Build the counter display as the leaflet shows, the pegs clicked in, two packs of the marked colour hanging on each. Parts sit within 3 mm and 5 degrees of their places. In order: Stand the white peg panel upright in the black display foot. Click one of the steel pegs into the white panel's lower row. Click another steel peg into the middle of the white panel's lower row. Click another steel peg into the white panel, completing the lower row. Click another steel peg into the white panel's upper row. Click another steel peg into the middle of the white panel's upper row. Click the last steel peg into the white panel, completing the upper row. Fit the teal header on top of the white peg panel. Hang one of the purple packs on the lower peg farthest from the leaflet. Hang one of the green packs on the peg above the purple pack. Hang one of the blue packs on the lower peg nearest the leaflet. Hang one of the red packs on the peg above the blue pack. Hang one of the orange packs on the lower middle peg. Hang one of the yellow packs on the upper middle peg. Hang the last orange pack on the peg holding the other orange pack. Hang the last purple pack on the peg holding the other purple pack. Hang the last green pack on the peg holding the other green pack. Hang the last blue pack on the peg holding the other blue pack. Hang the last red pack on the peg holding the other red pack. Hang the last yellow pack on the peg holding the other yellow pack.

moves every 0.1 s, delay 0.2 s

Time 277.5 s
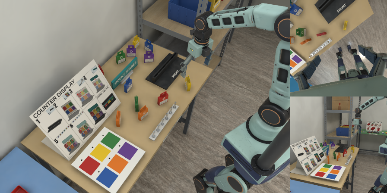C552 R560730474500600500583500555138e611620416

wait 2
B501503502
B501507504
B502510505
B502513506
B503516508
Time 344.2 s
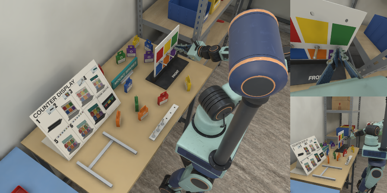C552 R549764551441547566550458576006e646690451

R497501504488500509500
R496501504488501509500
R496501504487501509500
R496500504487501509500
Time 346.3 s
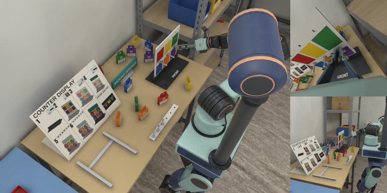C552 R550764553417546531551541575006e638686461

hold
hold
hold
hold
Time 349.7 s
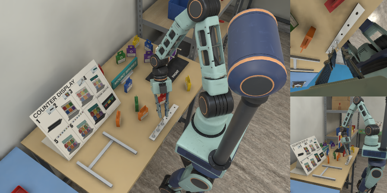C552 R523778441511587452598499521022e551639462

hold
hold
hold
hold
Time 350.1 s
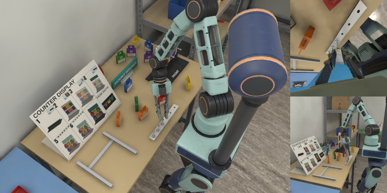C552 R523778441511587451598500520022e551639462

hold
R500510500
R500519500
R500521500
R500518501
R500515500
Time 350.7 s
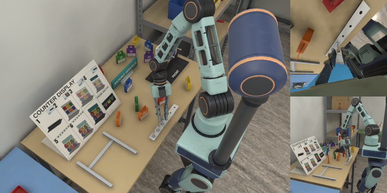C552 R523785441511587451598500520022e548643467

R500512500
R500506500
hold
R500500500
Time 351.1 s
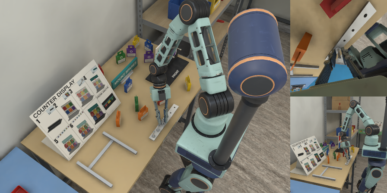C552 R523790441511587451598500520022e546647470

R500500500500500500478
hold
R500500500
hold
hold
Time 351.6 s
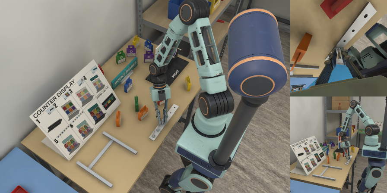C552 R523790442511587451598500520008e546647470

hold
hold
hold
R501486503500501502500
R501470508501503504500
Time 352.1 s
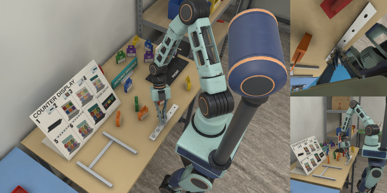C552 R523790441510587451598500520006e546647470

R504460515501506509500
R505457522500508512500
R506455528500509515500e553475472
R506454529500510516500
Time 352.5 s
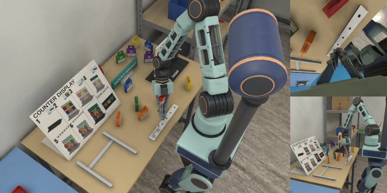C552 R524777446499588453599508514006e561635460

R506455528500511516500
R505457529500511517500
R504462528499510517500
R503465529499510517500
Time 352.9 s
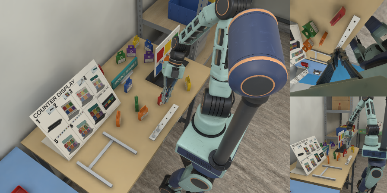C552 R526757458472586456595531500006e578626445

R501470528499510517500
R500475527500511517500
R500479526500511517500
R499482525499511518500
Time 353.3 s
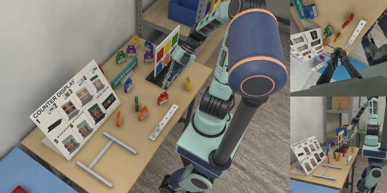C552 R527743470446575462584553486006e585625441

R498485524499510517500
R498488524499510517500
R498491523499510517500
R500493523499511517500
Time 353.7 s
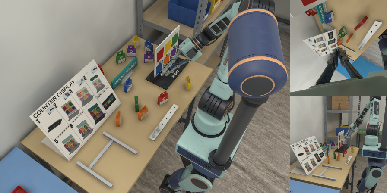C552 R527735481424558471565572474006e595630445

R501495523499511517500
R503497523499510517500e536529516
R505500524499509517500
R507502524499509517500
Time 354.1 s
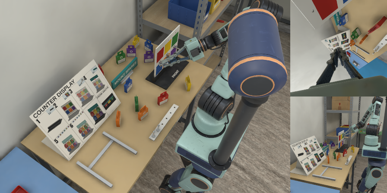C552 R526732490408536483540584464006e609640452

R508505523499509517500
R509508523499509517500
R511511524499509518500
R512512524499509517500
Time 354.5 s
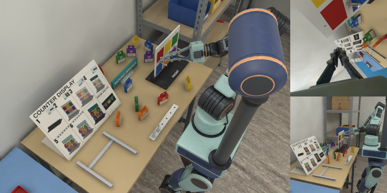C552 R529734501401511495512591459006e623658460

R511512524499509517500
R508511524499508516500
R501509523499507512500
R493505518500504507500
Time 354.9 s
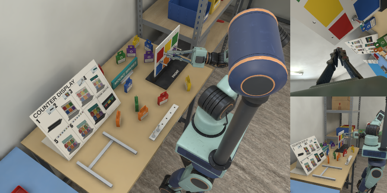C552 R534739511401484507483589458006e633682465

R493502510500502503500
hold
hold
hold
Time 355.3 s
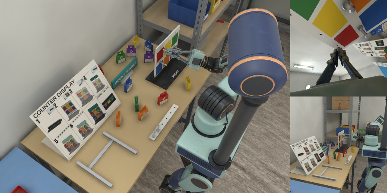C552 R532741518404475512472587459006e633689468

hold
hold
hold
R495499503
R490499505
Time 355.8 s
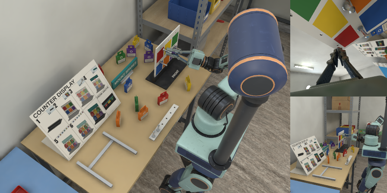C552 R533741518404475512472587459006e633689468

R490500506
R493500504
R495500503
R495500503501500499500
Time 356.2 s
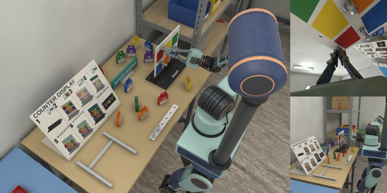C552 R529741520404475512472587459007e631689470

R495499503504500497500
R496499502508500494500
R497499502511500492500
R497499502512500492500
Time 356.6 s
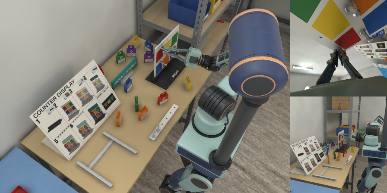C552 R528741521403477511475589463006e630687470

R496498502512501492500
R496498502513501491500
R497499501513500491500
R497499502513500491500
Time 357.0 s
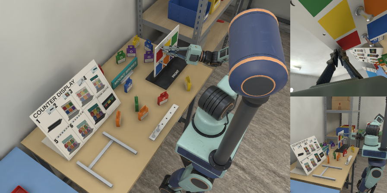C552 R528740521401488508486597479006e629680469

R496499502513500491500
R496499502513500491500e499485493
R497499501513500491500
R497499501513501491500
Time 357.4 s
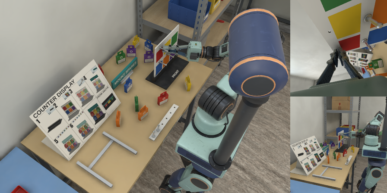C552 R528739521400499506499600499006e628674467

R496499501513501492500
R496499501513500491500
R497499501513500491500
R497499501513500491500
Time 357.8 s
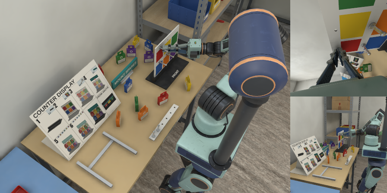C552 R528739521401509508511598515006e627668464

R497499501513500492500
R497499501513500492500
R497499501513500491500
R496499501513500491500
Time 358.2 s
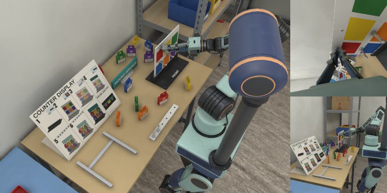C552 R528738521403522511524590536006e625660459

R496499501513500492500
R497499500513500492500
R497500500511500493500
R497500501508500495500
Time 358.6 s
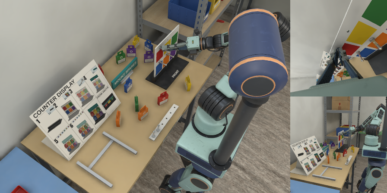C552 R528738521407532516535578551006e623653455

R500500499
R503500497502500499500
R504500497
R502500498
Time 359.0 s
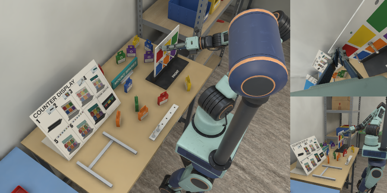C552 R528738521409536519540571558006e623651453

hold
hold
R501500499500499500515
hold
hold
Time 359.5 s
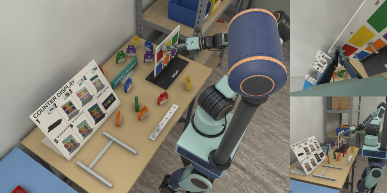C552 R528738520409536520540570559006e623651452

R500500500
hold
hold
hold
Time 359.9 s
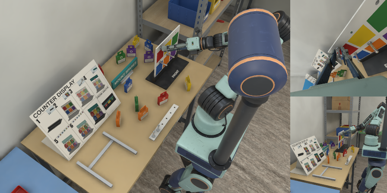C552 R529738520409536519540570559022e623651452

hold
R512500491
R524500482499500499500
R525503475496501495500
R517507472493500489500
R508509472492500486500
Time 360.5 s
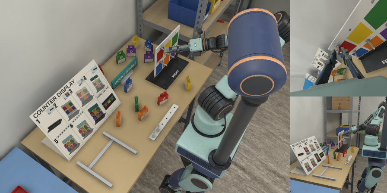C552 R535738515409538519541570558022e623646446

R504510473491500484500
R502511473490499483500
R499511474489499484500
R497512474489500484500
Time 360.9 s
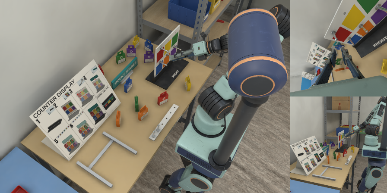C552 R539741504418555515554567550022e613636440

R495513473490500483500
R492514473490500484500
R489516473489500484500
R487517474489500484500
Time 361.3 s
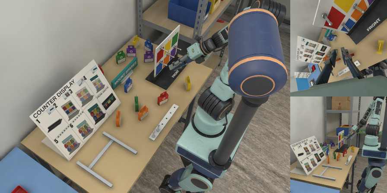C552 R538746492434575505570559541022e595626435

R485518473489500484500
R484518472490500484500
R484518471489500484500
R484518468489500484500
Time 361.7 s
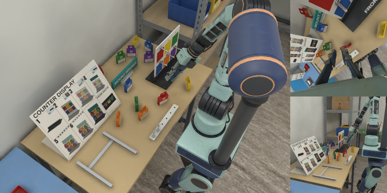C552 R532755479456589491584545531022e580623437

R484518465489501485500
R485518461489501485500
R486517458489500484500e474510520
R487517454488500484500
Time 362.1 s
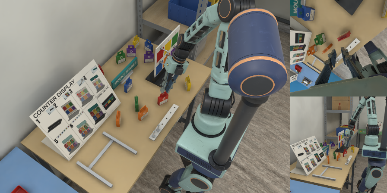C552 R525763465477594476593528525022e569625443

R488517451488501485500
R489517451489501486500
R490518454490500487500
R492519467493500491500
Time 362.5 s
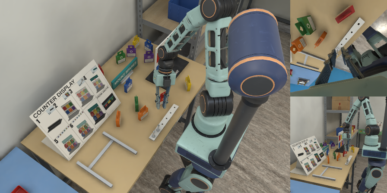C552 R520770445499592460597510521022e555631453

R495518480495500495500
R498510491
hold
hold
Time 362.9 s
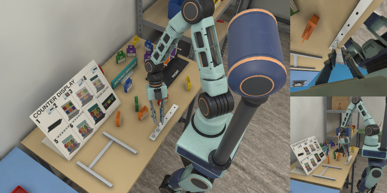C552 R517778432511587451598500521022e545638459

hold
hold
hold
hold
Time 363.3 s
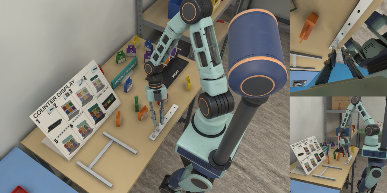C552 R517778432510587452598500521022e545638459

R500511500
R500520500
R500521501
R500518501
R500515500
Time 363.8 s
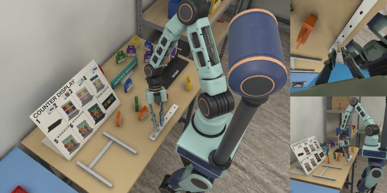C552 R517785432510587451598500521022e542643464

R500512500
R500507500
hold
hold
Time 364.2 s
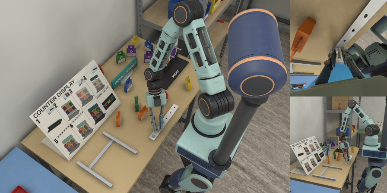C552 R517790432510587451598500521022e540647467

R500499500500500499478
hold
hold
hold
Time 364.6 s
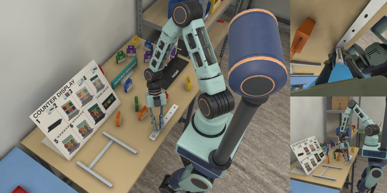C552 R517790432511587451598500521018e539647467

hold
hold
hold
hold
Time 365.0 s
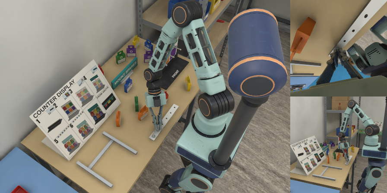C552 R517790432511587451598499521006e539647467

R502487506500502502500
R505474514500503505500
R510470526500505509500
R513471536499508512500e558481495
R515471542499509514500e561486494
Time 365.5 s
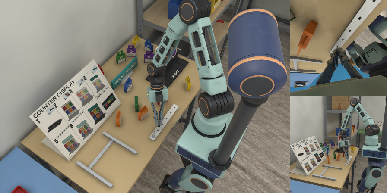C552 R519781438502588452598507516006e551639463

R516471546499509516500
R516472545499510516500
R516473545499510516500
R516475543499510517500
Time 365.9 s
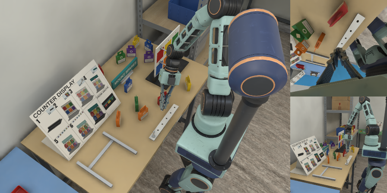C552 R525769457476585452596528502006e575634460

R515477541499510517500
R515479539499511517500
R515480537499511517500
R515482535499511518500
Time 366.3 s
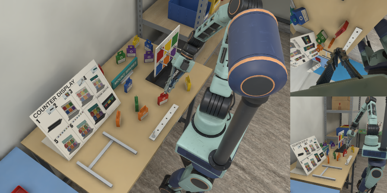C552 R532758474450575457586550488006e591636458

R515484533499510517500
R514486532499510517500e537522503
R513486531499511517500
R513487531499511517500
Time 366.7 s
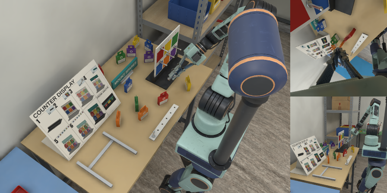C552 R538752487429561464570567477006e603641458

R512488530499510517500
R510490529499510517500
R509491529499511517500
R508492528499510517500
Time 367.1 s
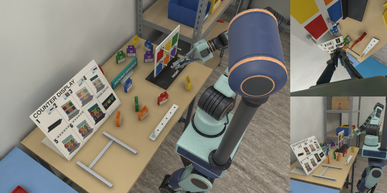C552 R543746502410537477544583465006e620655460

R507493528500510517500
R505494528499511517500
R504495527499510517500
R503497526499510517500
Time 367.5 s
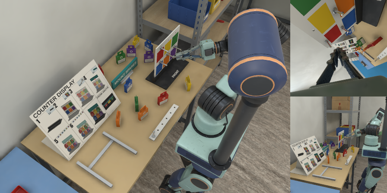C552 R546742514401513491516590460006e629670462

R502498526499510517500e517543502
R501498526499510517500e513541502
R499497527499510516500e508537503
R493498524499507511500e501530507
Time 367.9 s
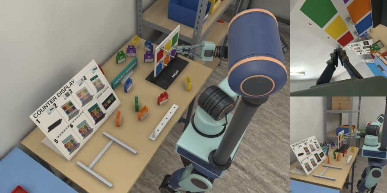C552 R547741526401487505486590458006e636688464

R489499519499505507500
R491500511
hold
hold
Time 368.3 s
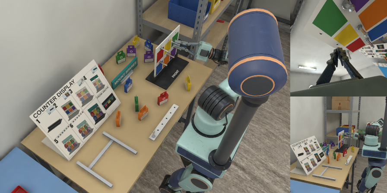C552 R544741534404475512472587459006e635697467

hold
hold
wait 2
R495500503
R490500506
